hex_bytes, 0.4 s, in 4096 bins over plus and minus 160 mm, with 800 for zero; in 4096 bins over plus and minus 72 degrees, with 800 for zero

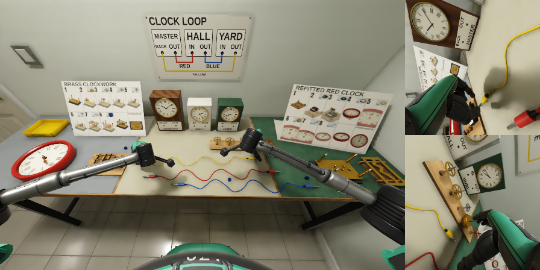R 239 477 393, 55 83 3, -5 0 100, 96, tips 15 -12 123, 21 106 124, 4 106 125, -13 107 122, -28 104 102. L -294 521 364, -60 80 -3, 5 0 -100, 12, tips 15 -28 124, 15 -66 126, 6 -44 74, -10 -40 66, -22 -39 60. Base. Head 0 42. Camera 1389, 0 71 71, 100 0 0

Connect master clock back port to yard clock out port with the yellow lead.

80E7FF80A8008008000008008008008008008008007D58008008008008008008008077FD804800800800DFD800800800800800800800800800800800800800800800800800800800800
